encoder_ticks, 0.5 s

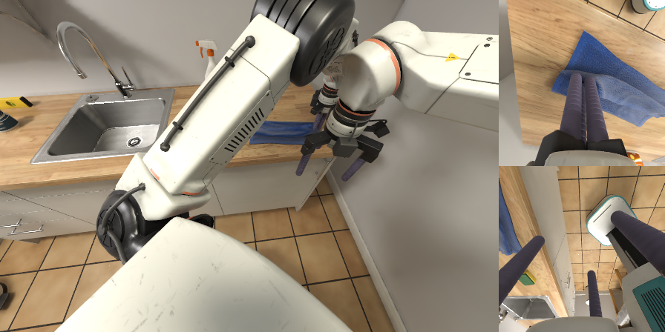R joints 127 19 79 109 94 98 -125, 432 53 1112, 0 0 -100, 0 -100 0, 116. L joints 129 -12 -4 70 32 -69 -83, 731 156 975, 1 -1 -100, -98 21 -1, 9. Torso joints 728. Camera 114 45 1474, 45 35 -82, 62 -79 0
3494,2264,2949,3292,3118,3161,621,116,3521,1909,1998,2847,2417,1261,1101,9,728

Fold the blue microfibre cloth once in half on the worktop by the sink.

3494,2264,2949,3293,3117,3160,622,116,3510,1916,2043,2884,2351,1317,1137,40,728
